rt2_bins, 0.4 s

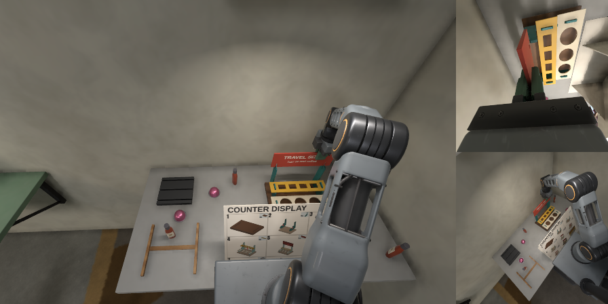R 549 -232 1012, 0 0 -100, -100 -1 0, 4. Base. Camera 20 164 1620, 68 -2 -73, -3 -100 0

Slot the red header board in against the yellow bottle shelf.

0 128 128 121 128 128 128 255 128 128 128
